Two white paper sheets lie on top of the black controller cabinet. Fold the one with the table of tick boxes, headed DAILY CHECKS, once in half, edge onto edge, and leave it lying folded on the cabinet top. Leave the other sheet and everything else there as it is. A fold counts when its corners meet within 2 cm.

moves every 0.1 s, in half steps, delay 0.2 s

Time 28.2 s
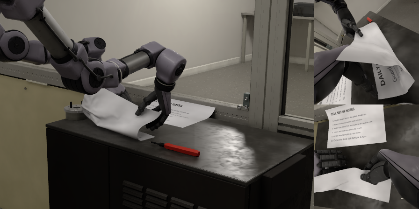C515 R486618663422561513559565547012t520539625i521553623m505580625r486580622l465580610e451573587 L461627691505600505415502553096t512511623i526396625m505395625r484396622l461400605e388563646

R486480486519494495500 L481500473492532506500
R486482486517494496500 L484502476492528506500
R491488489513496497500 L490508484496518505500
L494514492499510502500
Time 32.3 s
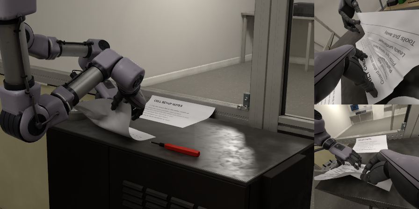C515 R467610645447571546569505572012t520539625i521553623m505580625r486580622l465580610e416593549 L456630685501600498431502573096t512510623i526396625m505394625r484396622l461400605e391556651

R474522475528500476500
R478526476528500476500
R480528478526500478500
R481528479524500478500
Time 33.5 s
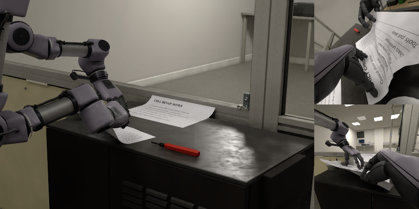C515 R460618636468565569563459566012t521539625i521553623m505580625r486580622l465580610e403591529 L456630685501600498431502573096t512510623i526396625m505394625r484396622l461400605e391556651

R516500487500490500500 L496504483500490500500
R516500487500488500500 L494504482502488501500
R516500487500488500500 L494504485500490503500
R513500487500490500500 L494504485499492502500
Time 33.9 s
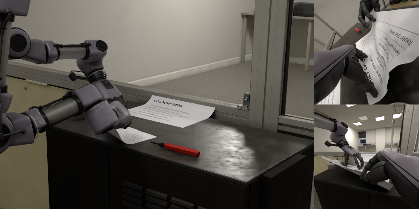C515 R462618634465565568559459570012t521539625i521553623m505580625r486580622l465580610e411592524 L456630683501600498427502569096t512511623i526396625m505394625r484396622l461400605e388564645

L496504492500494500500
L495500496
L496488499
L498472499499500502500
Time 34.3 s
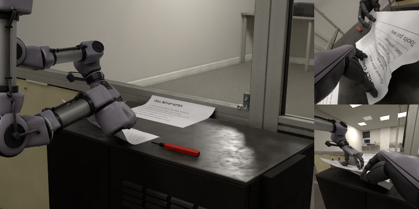C515 R464618632461565566555459573012t521539625i521553623m505580625r486580622l465580610e417591522 L455630681501600498423502564096t511511623i526396625m505394625r484396622l461400605e386567641

L500464497496500505500
L494468495494498508500
L485474493488496514500
L481480489482494519500
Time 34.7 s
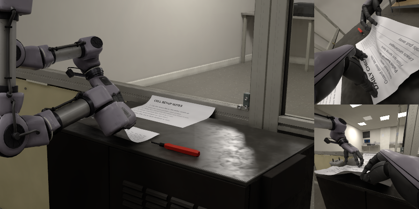C515 R464618632461565566555459573012t521539625i521553623m505580625r486580622l465580610e417591522 L455624680499600497423501564096t512510623i526396625m505395626r484396622l461400605e387567640

L479482488479494522500
L478482486478494523500
L476484485478494523500
L476484488480494520500
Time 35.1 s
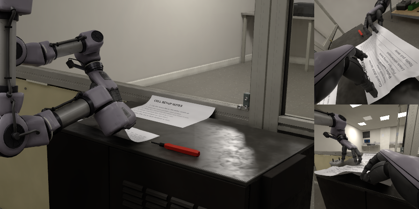C515 R464618632461565566555459573012t521539625i521553623m505580625r486580622l465580610e417591522 L450620677486598484421499561096t512510623i526396625m505395626r484396622l461400605e388565643

L485492493487496513500
L494498498
hold
hold
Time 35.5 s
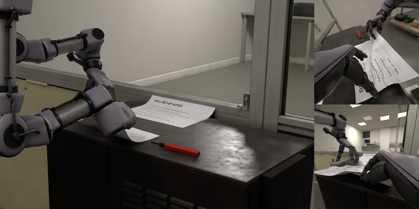C515 R464618632461565566555459573012t521539625i521553623m505580625r486580622l465580610e417591522 L446617674475593472419496558096t512510623i526396625m505395626r484396622l461400605e388563645

Lt507511496i500496498m500490498r499491498l499494497
Lt507501500i500498499m500486496r499486495l499496497
Lt503499501i500498499m500486496r499486494l499496497
Lt499496502i500496499m500486495r499487493l499495496
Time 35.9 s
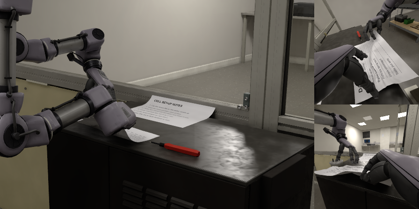C515 R464618632461565566555459573012t521539625i521553623m505580625r486580622l465580610e417591522 L446617675475593472419496558096t517516621i526397625m505386624r483387620l460397602e388563645

Lt498497501m500486494r499487492l498492494
Lt500493501m500486493r499487492l498492494
Lt501491501i500498499m500488493r499488491l498491493
Lt501492501m500491495r499490492l498492493
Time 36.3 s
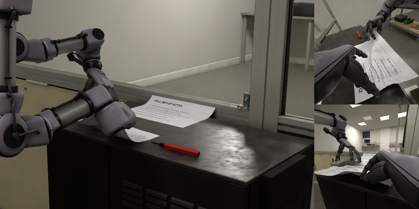C515 R464618632461565566555459573012t521539625i521553623m505580625r486580622l465580610e417591522 L446617675475593472419496558096t516509624i526395625m505368617r481370610l458389596e388563645

Lt500496500m500493496r499492493l499495494
Lt500501500i500496499m500495497l499497496
Lt500504499m500495496r500497498l499497496
Li500497499m500495496r500499499l499497496
